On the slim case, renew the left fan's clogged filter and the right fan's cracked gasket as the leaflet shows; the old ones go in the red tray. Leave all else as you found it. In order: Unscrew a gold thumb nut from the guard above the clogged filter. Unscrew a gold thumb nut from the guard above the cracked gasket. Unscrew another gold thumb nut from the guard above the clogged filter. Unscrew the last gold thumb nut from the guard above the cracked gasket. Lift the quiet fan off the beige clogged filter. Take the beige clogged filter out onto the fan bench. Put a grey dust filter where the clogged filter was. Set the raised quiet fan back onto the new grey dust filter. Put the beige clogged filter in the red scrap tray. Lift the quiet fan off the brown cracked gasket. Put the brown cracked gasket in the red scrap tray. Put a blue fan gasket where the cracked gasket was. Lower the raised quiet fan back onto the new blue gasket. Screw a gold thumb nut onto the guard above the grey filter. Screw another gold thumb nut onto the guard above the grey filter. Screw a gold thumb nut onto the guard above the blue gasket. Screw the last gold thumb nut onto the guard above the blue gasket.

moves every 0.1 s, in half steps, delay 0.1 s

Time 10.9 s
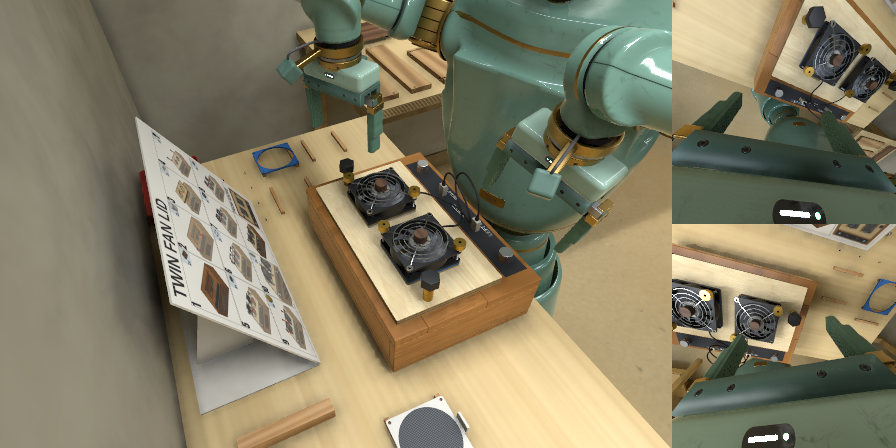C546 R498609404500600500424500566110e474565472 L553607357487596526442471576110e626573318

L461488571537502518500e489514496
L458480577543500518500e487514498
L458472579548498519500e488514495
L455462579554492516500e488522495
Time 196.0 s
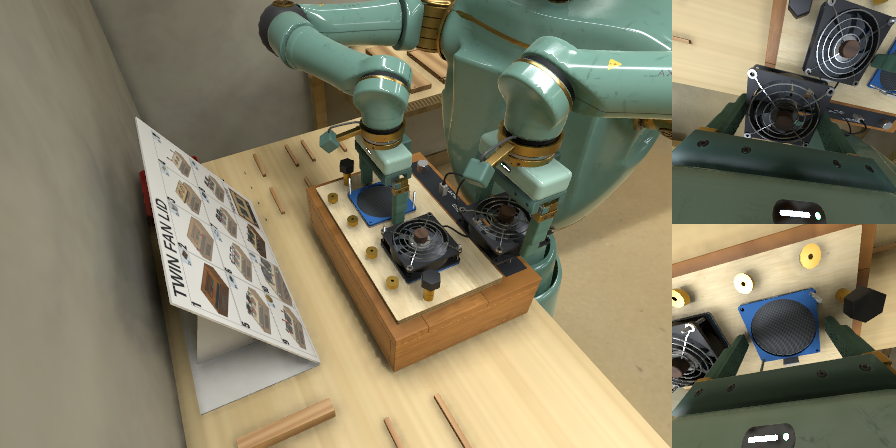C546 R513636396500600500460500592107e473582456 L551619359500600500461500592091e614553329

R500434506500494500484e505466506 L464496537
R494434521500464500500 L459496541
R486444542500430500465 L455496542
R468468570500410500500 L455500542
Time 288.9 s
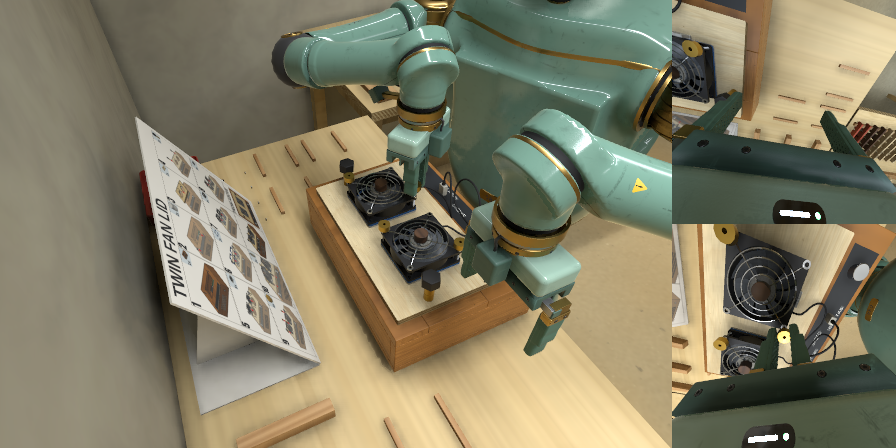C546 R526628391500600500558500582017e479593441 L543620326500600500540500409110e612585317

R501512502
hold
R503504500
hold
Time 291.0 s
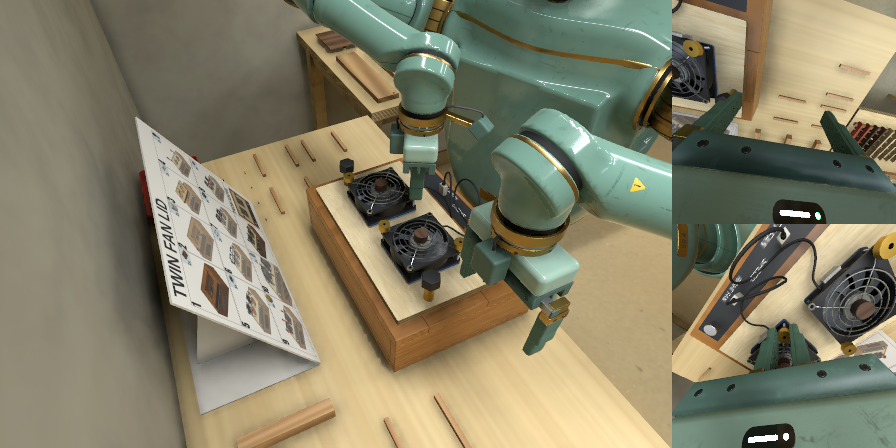C546 R527629390499600500465500406017e486558447 L543620326500600500540500409110e612585317

R504502499499612498500e534450505
R504502499499612498500
R504502499500612500500
R504502499500612500500e534464499
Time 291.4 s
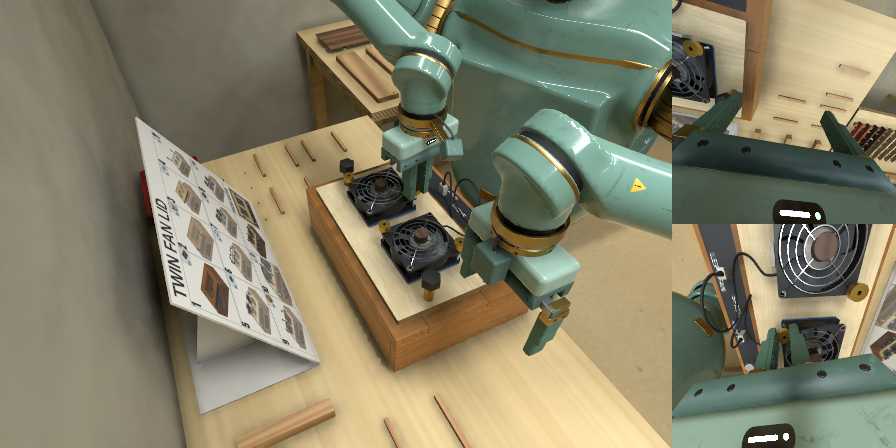C546 R526629390500600500407500464017e494547448 L543620326500600500540500409110e612585317

R506502500500612500500e516484500
R504502502500612500500e504496499
R504502502499612498500e500500500
R504502502499610498500e497502500
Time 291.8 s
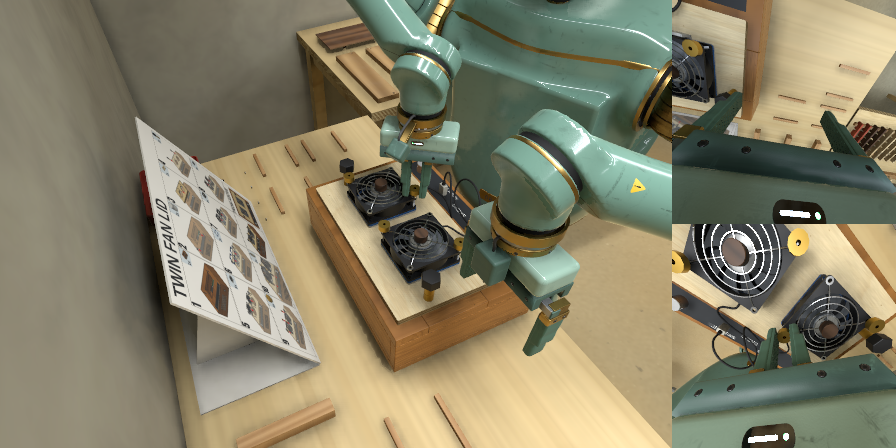C546 R526629390499600500411499546017e496545449 L543620326500600500540500409110e612585317

R501502502499612498500e497502500
R503502503499612498500e498500501
R503502503499604498500e498502501
R503502503499566498500
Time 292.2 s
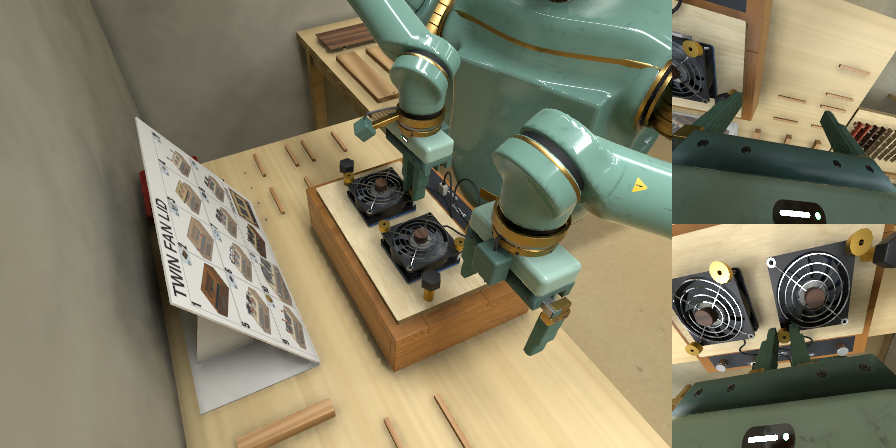C546 R526629390500600500473500596017e496545449 L543620326500600500540500409110e613585317

hold
hold
hold
R503502500500500500515
R503502500500500500511
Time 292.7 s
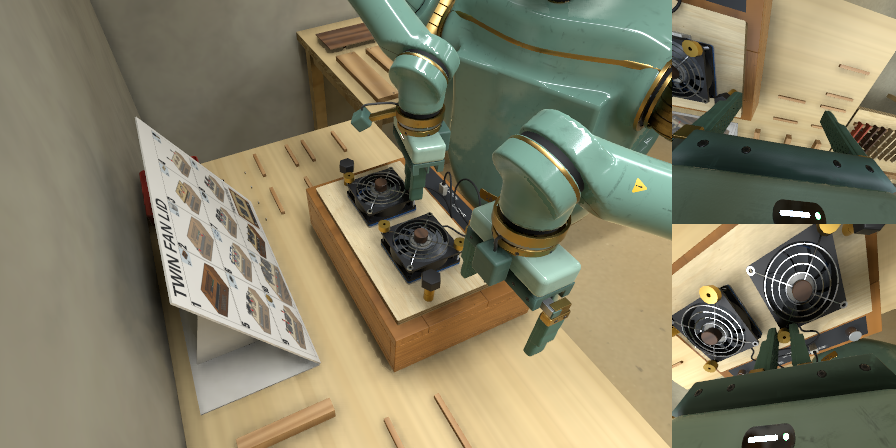C546 R526629390500600500483500599017e496544449 L543620326500600500540500409110e612585317

R503502500
R501500502
R501500502499476498500
R501498502500430500500
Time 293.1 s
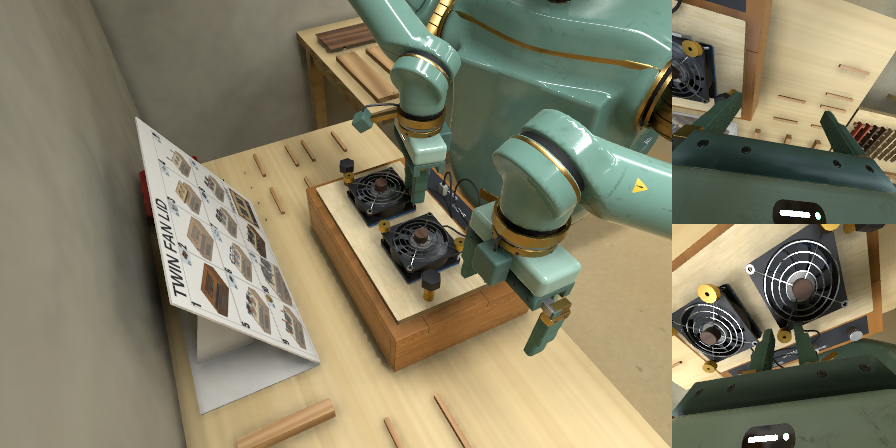C546 R526630390500600500480500598028e495545449 L543620326500600500540500409110e612585317

R500498500500400500500
R500500500500392500500
R500500500500390500500
R503500500500388500500
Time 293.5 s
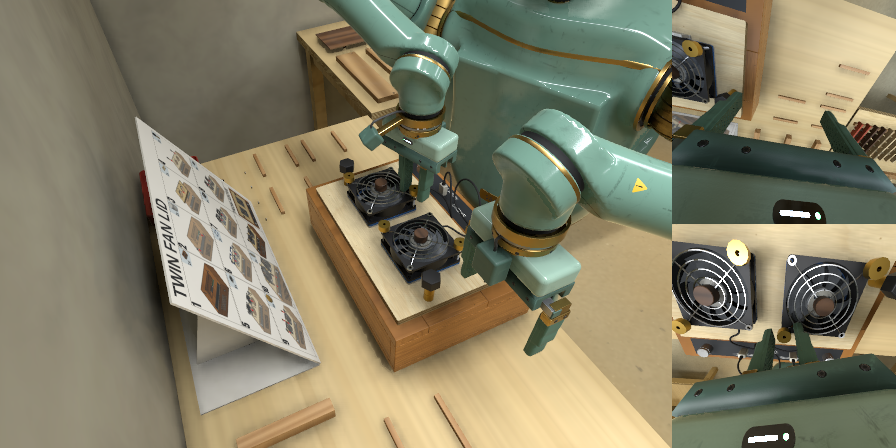C546 R526630390500600500419500559028e487556448 L543620326500600500540500409110e612585317

R503498500500390500500
R501498502500390500500
R500498500500390500500
R500500500500390500500
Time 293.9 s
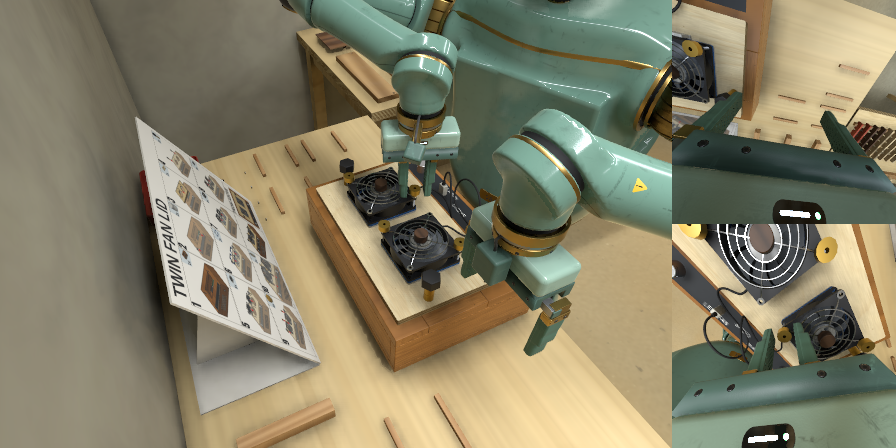C546 R526629390500600500402500478028e482566447 L543620326500600500540500409110e612585317

R501500502500388500500
R500500503498390501500
R501500502498390501500e489550491
R503500503500390500500
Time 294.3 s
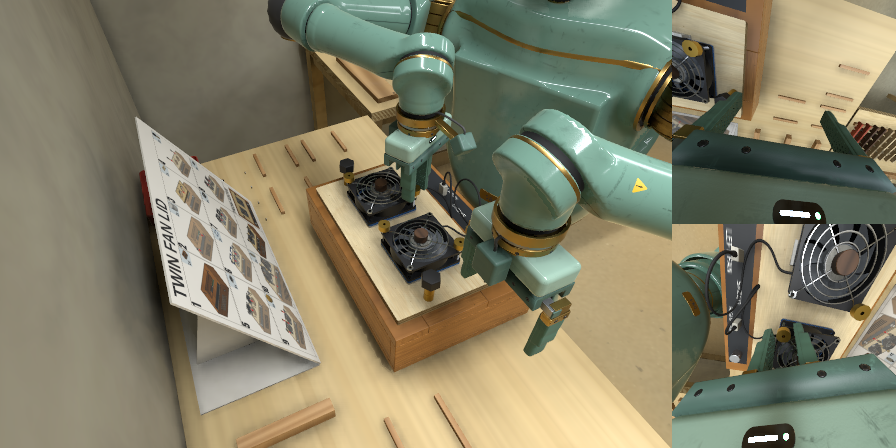C546 R526629390500600500452500412028e479577445 L543620326500600500540500409110e612585317

R501500502501390502500e495550488
R502500499498390501500
R502500499500390500500
R501500502500390500500e504552483
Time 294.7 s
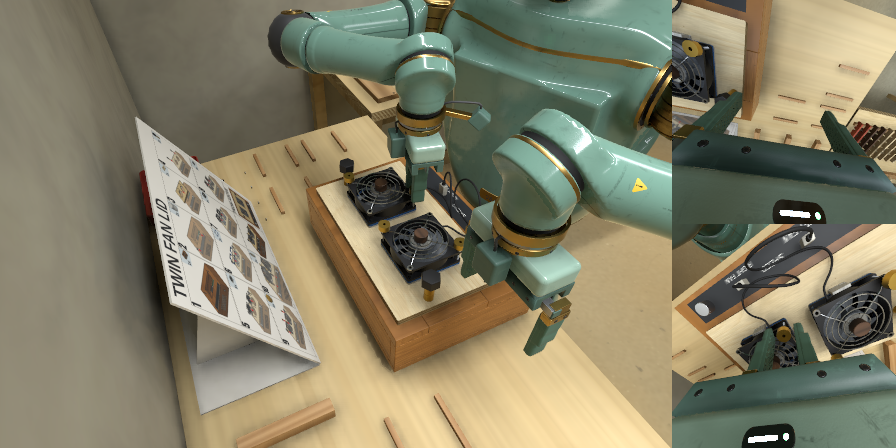C546 R526629390500600500533500406028e478588443 L543620326500600500540500409110e613585317

R501500502498390501500
R500500500498390501500e503528492
R501498502500388500500e503508497
R504498502500390500500e503502497
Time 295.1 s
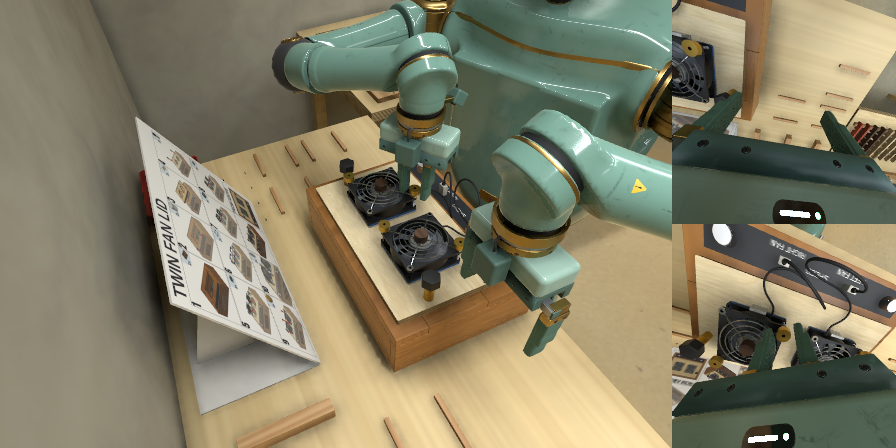C546 R526629390500600500593500462028e479595441 L543620326500600500540500409110e612585317

R503500500500390500500e503502495
R502500499500388500500e502500496
R500498500500390500500e500496500
R501498502500390500500e500498500
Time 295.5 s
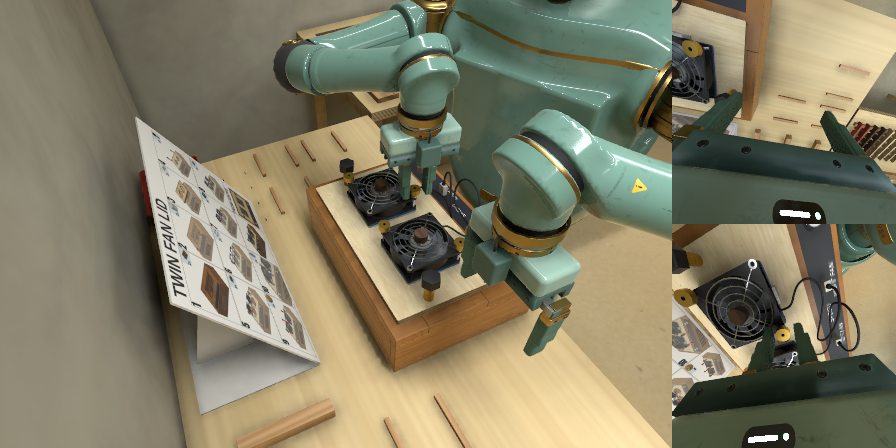C546 R527629390500600500589500545028e479595440 L543620326500600500540500409110e612585317

R501498502500416500500e500500500
R501498502500460500500
R501498502500490500500
R501500502
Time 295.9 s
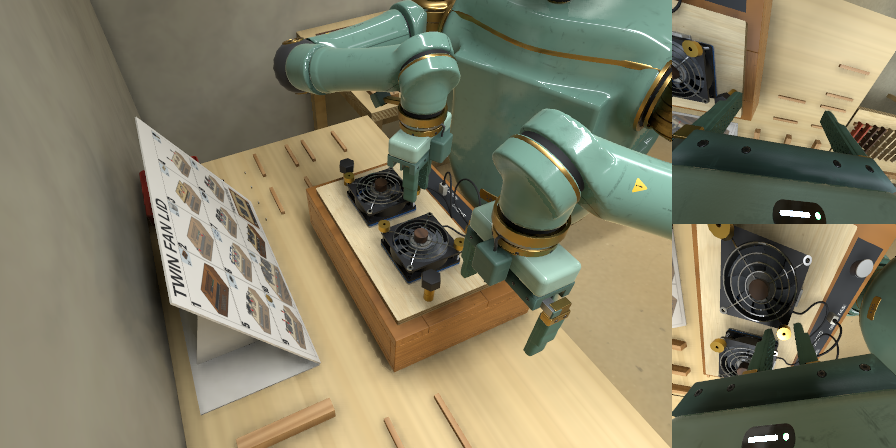C546 R527629390500600500558500582028e479595440 L543620326500600500540500409110e612585317

hold
R500500500500500500472
hold
hold
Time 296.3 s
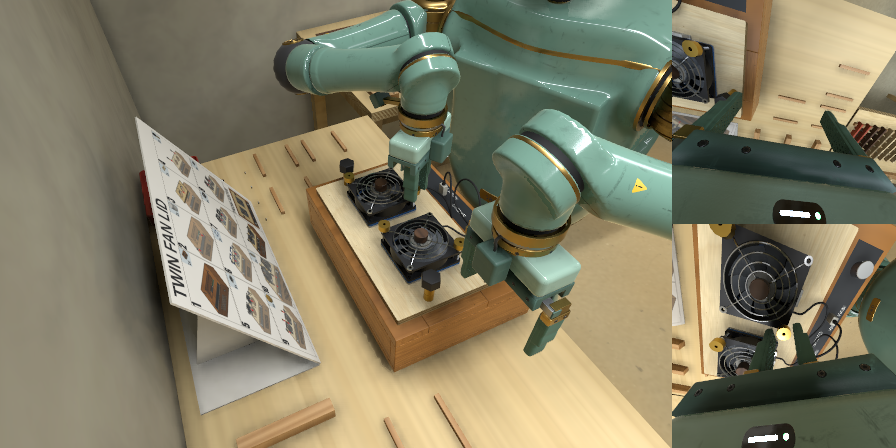C546 R527629390500600500557499582017e479595440 L543620326500600500540500409110e612585317

hold
R500498500498526501500
R500498500498572501500
R501498502500602500500
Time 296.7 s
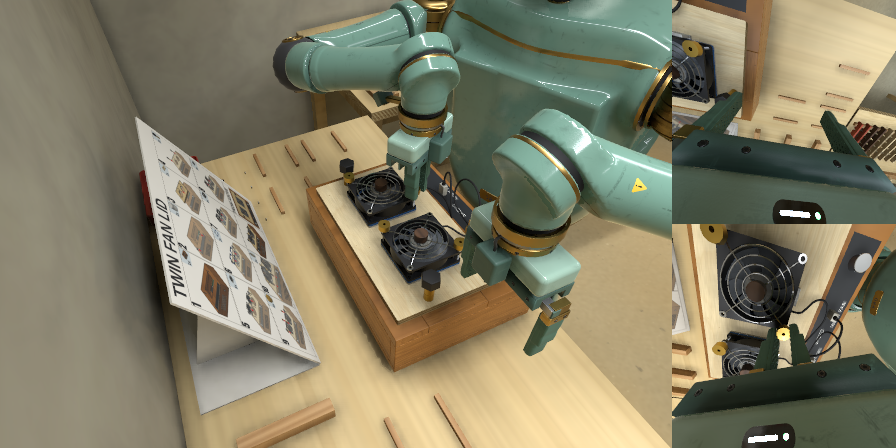C546 R527629390500600500576500565017e479592441 L543620326500600500540500409110e612585317

R501500502500610500500
R503500503500610500500
R503500503500612500500
R504500505500610500500
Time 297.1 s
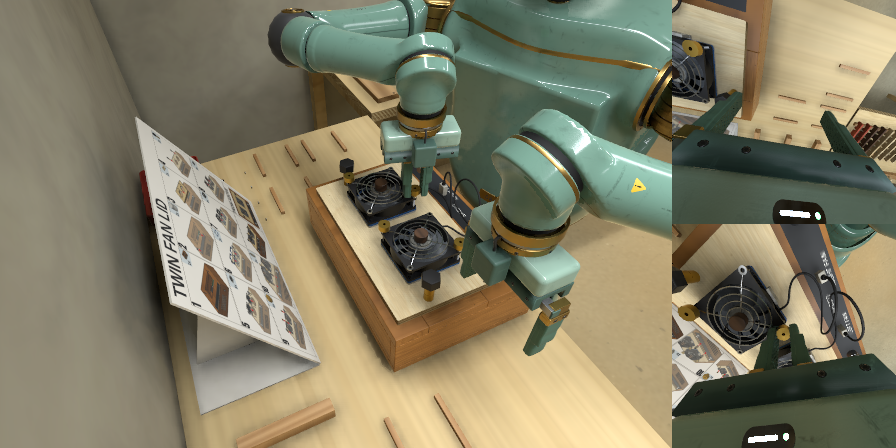C546 R526629390500600499599500487017e478581444 L543620326500600500540500409110e612585317

R505500503500612500500
R505498503502612499500
R505498503502612499500
R507498502502612499500
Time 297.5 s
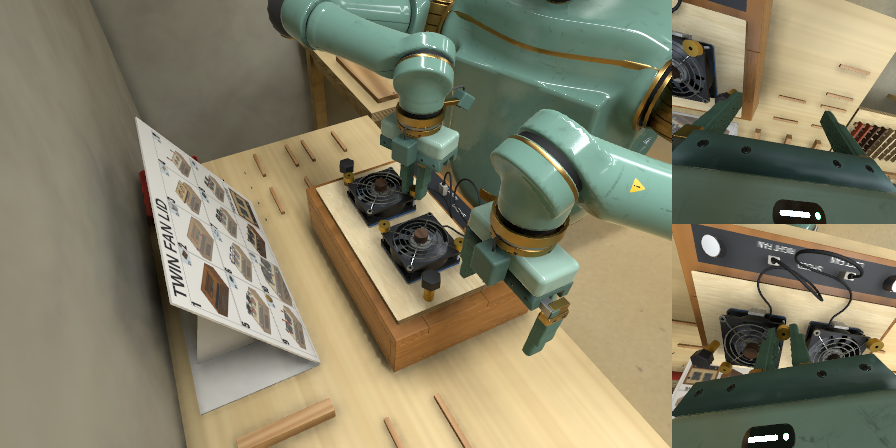C546 R526629390499600499556500417017e481569446 L543620326500600500540500409110e612585317

R508498503502610499500
R510498502502610499500
R508498501502610499500
R510498499499612498500
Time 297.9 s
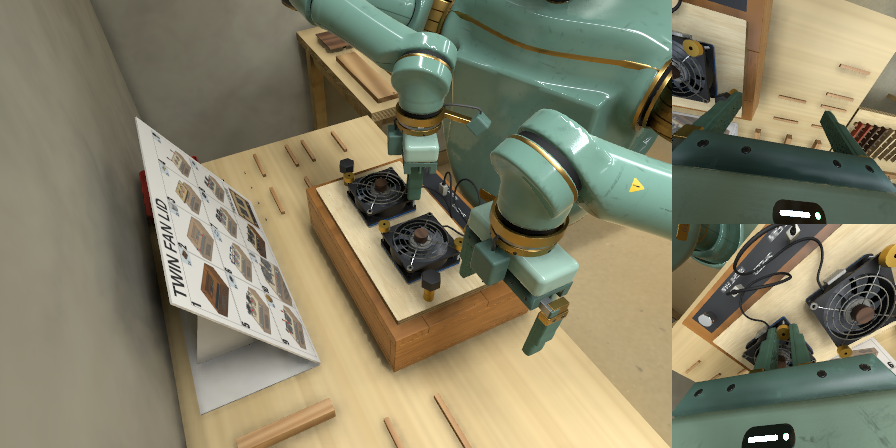C546 R526629391499600500476500403017e485559448 L543620326500600500540500409110e612585317

R510498499499612498500
R509498498499612498500
R509498498499610498500
R506498498499612498500
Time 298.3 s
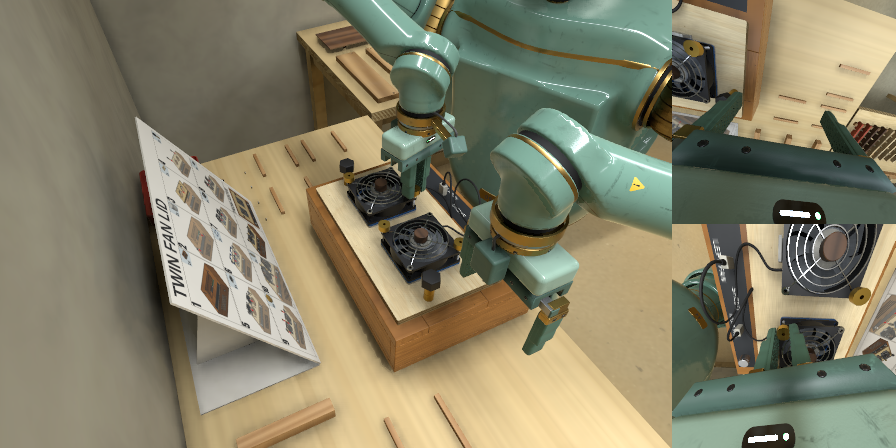C546 R526629391499600500411500454017e492549449 L543620326500600500540500409110e612585317

R506500498499612498500e528470499
R505500496500610500500e511490498
R503500495500612500500e500502497
R503498495499612498500e496506498
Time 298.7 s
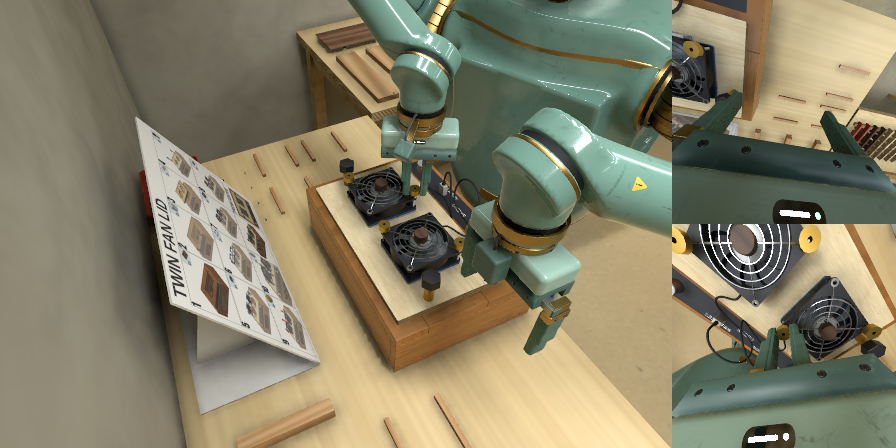C546 R526629391500600501407499536017e496545449 L543620326500600500540500409110e612585317

R503498495497612500500e502500499
R502498496498612501500e502498499
R500498494498612501500e499502498
R500498494498586501500e502500499
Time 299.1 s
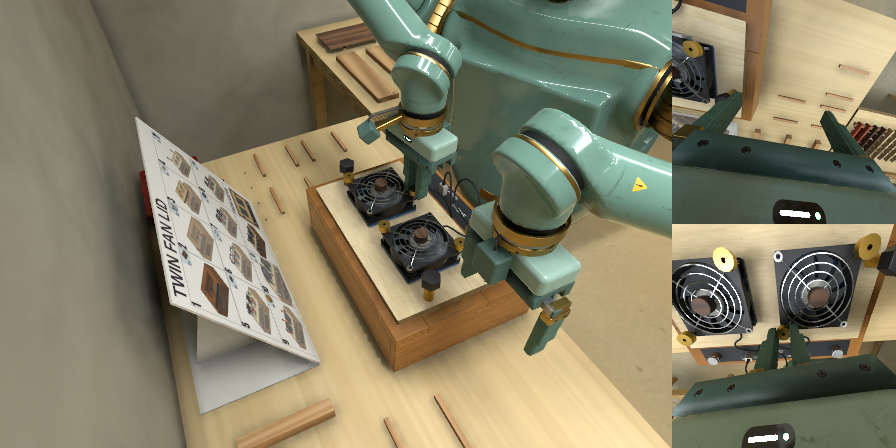C546 R527629391500600501465499594017e496545449 L543620326500600500540500409110e613585317

R502498496498542501500
hold
R500498497
hold
R500498497500500500515
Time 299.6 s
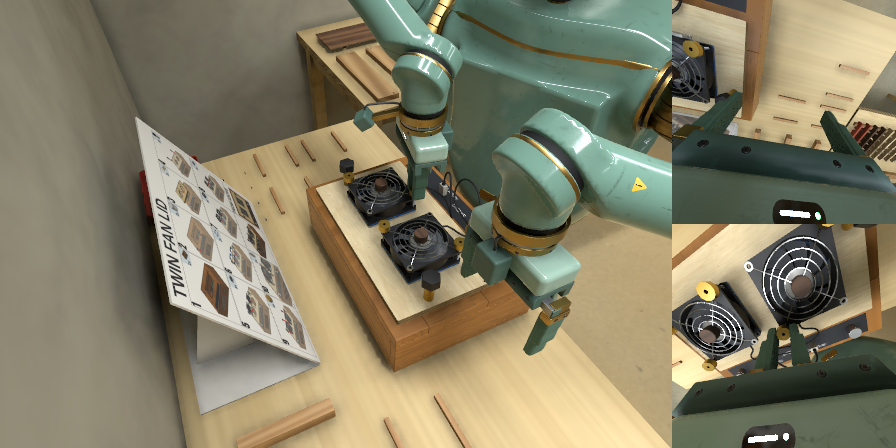C546 R527629391500600501483499599017e496545449 L543620326500600500540500409110e612585317

R500498497500500500511
hold
hold
R501498502498474501500
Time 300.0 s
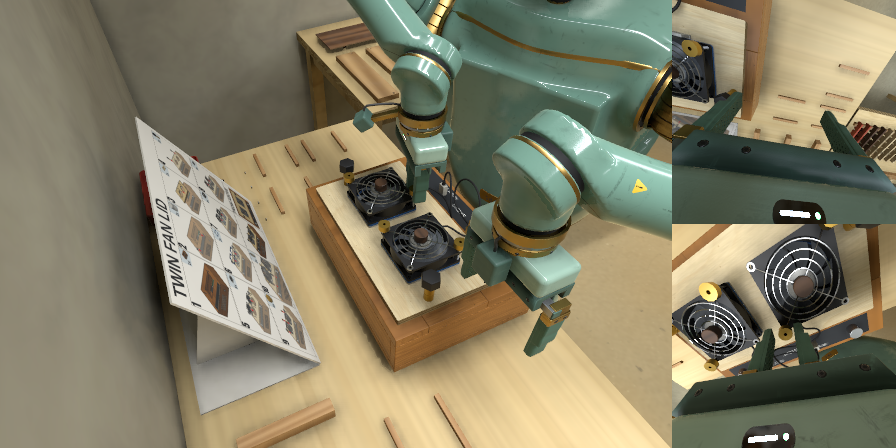C546 R527629390500600501484499599028e496545448 L543620326500600500540500409110e612585317

R501498502499428498500
R501500502500398500500
R498500501500392500500
R501500502500390500500
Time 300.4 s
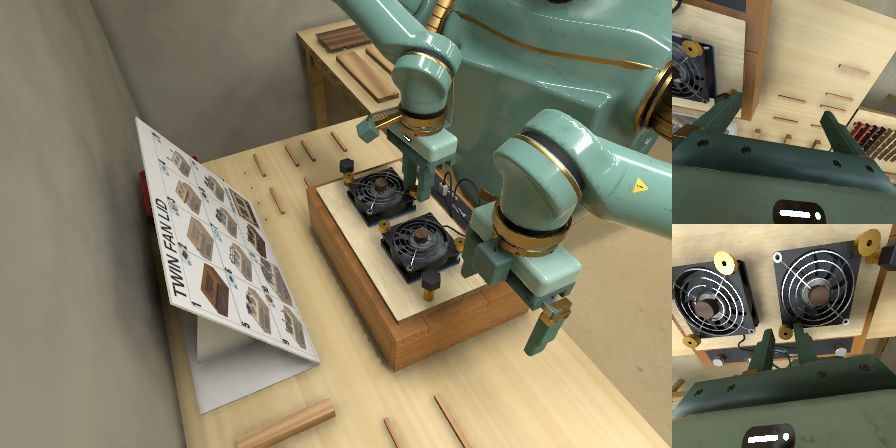C546 R527629390500600500433500574028e489553448 L543620326500600500540500409110e612585317

R501500502500388500500
R501500502500390500500
R501500502500390500500
R501500502500390500500
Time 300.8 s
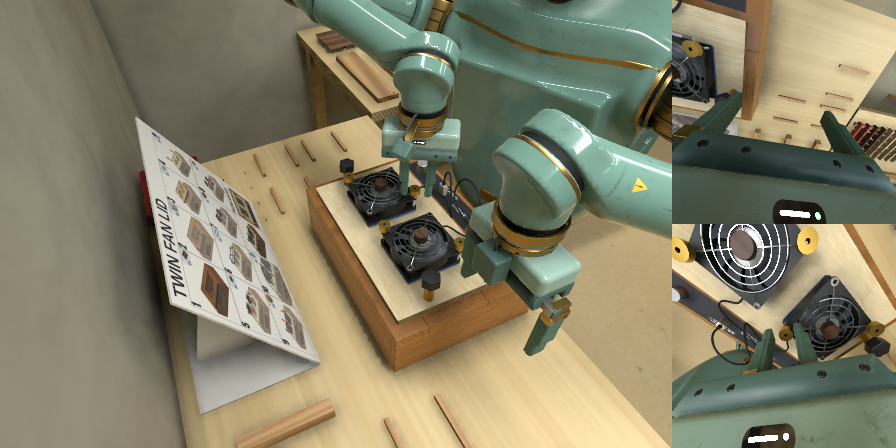C546 R527629390500600500400500499028e483564447 L543620326500600500540500409110e612585317

R501502502500390500500
R500500500498390501500
R500500500498390501500
R501500502500390500500
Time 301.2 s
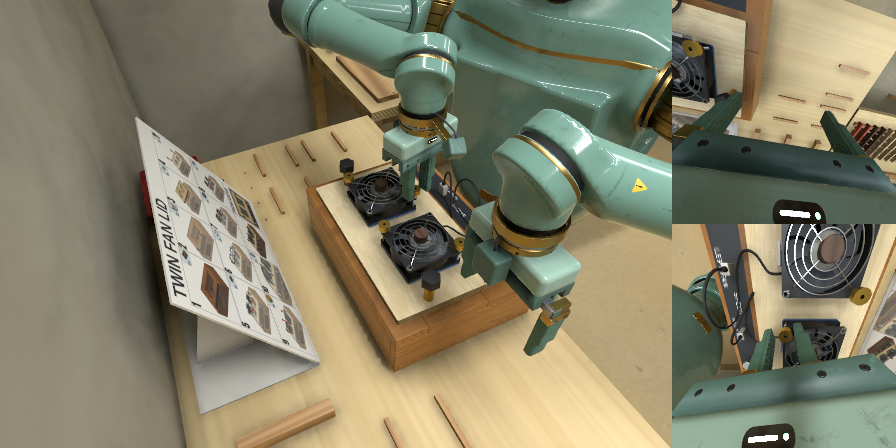C546 R527629390500600500434500424028e479575445 L543620326500600500540500409110e612585317

R501500502501390502500e494552487
R501500502500390500500
R501500502500390500500
R501500502498390501500
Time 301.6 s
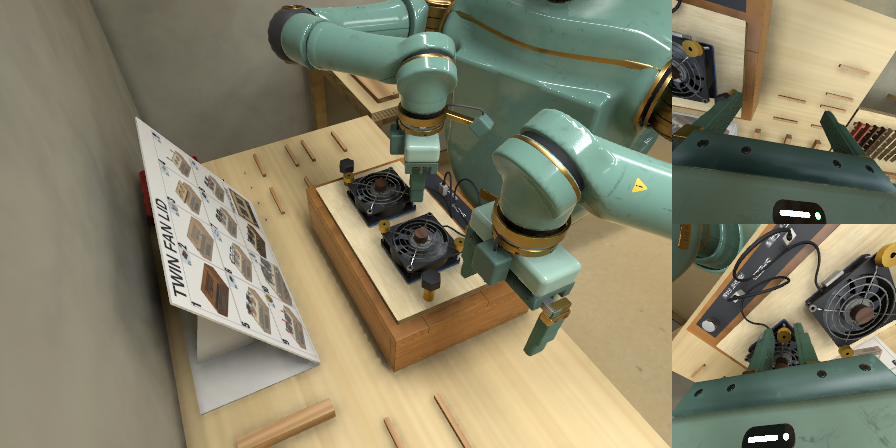C546 R527629390501600500512500401028e478586443 L543620326500600500540500409110e612585317

R501498502498390501500e504550486
R500500500500390500500
R500502500500388500500e505524490
R500500500500390500500e500506500
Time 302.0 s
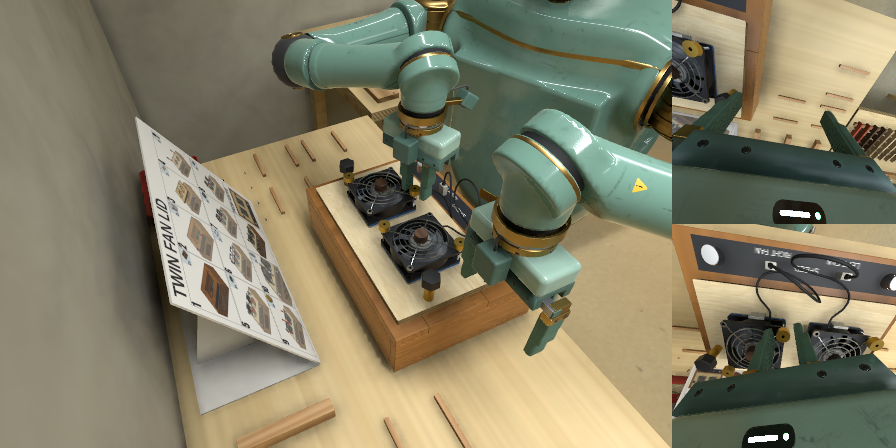C546 R527629390501600500583499444028e479595441 L543620326500600500540500409110e612585317

R500498503498390501500e502498499
R501498502498390501500e500496500
R501500502500390500500e500500500
R500498500500390500500e500500500
